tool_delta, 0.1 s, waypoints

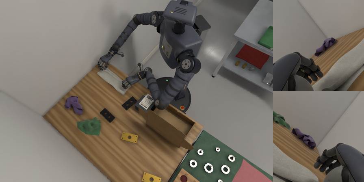R -357 1349 897, -40 77 -50, -48 -64 -60, 29, tips 15 25 124, 21 69 125, 4 69 125, -13 69 121, -28 70 109. L -157 1350 728, -54 81 -23, 74 59 32, 29, tips 15 -25 124, 21 -69 125, 4 -69 125, -12 -69 122, -28 -70 109. Base. Camera 1386, -4 89 44, 100 5 0

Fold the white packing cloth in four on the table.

R500500500500500500499t500499500i500500499m500499500r500499500l500501500 L500500500499499500499t500501500i500499501m500500500r500500500l500500500 B500500500
